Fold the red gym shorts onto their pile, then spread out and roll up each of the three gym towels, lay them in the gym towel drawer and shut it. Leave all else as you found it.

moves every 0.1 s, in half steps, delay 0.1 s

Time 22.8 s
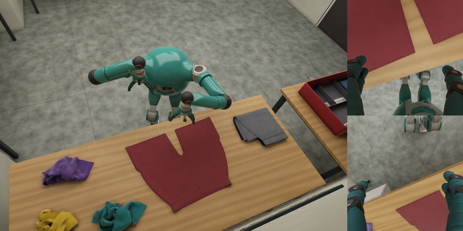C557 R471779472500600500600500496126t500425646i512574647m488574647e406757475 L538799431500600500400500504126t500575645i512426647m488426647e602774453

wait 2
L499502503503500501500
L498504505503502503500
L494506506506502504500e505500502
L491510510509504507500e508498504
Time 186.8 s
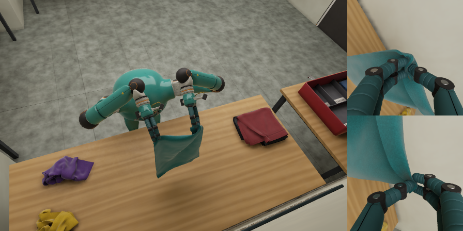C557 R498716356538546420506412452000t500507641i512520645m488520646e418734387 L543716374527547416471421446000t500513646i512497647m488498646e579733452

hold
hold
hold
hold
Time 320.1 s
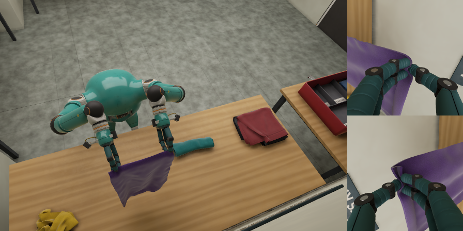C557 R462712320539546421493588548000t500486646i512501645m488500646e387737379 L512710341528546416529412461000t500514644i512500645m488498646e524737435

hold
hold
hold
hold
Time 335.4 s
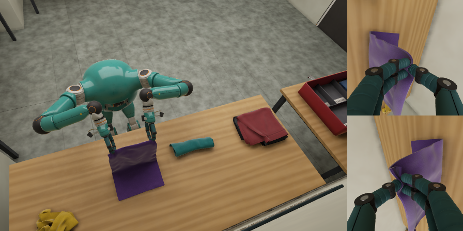C557 R443774366536571439482569570000t500486646i512501645m488500646e353760391 L493773386517571431536431438000t500514644i512500645m488498646e540761466

R487544534515498507500 L485542535515502507500
R487544534515498505500 L487542534515502505500
R487542534515498505500 L486542533515504505500
R487542534515498505500e490504502 L486542533515502505500
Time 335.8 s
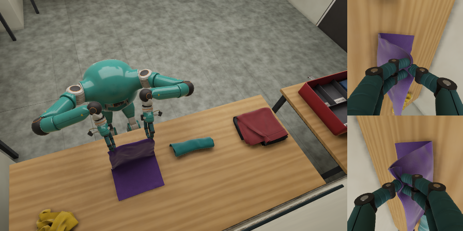C557 R440784374533578447478561576000t500486646i512501645m488500646e351763390 L490783394513578438537439430000t500514644i512500645m488498646e542763467

R485542535515498505500 L487544534515502507500e508506510
R484542533515498505500 L487544534515502507500
R484542533515496507500 L486542533515502505500
R486542533515496507500 L486544533515502505500
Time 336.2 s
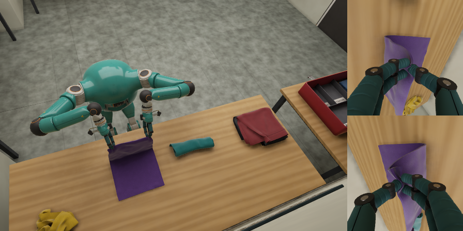C557 R437793382531584456475552582000t500486646i512501646m488500646e349765390 L487792401508584447539448424000t500513644i512500645m488498646e544765469

R486542533515498505500 L486542533515502505500
R486540533513498506500 L487538530513502506500
R490524520508500504500 L492524520510502503500
R498508505 L498508507
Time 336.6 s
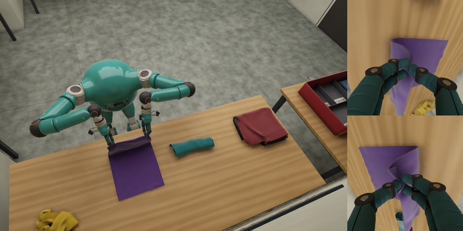C557 R434802389528590466471542586000t500486646i512502646m488500647e347768390 L484802409504590456539458418000t500513644i512500645m488498646e545768470

R500502500503500501500
hold
hold
hold
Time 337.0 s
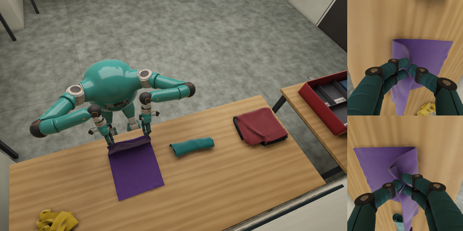C557 R433803390527591468471540587000t500486646i512502646m488501647e347768390 L484803410503590457539460417000t500513644i512500645m488498646e545768470

hold
hold
hold
hold
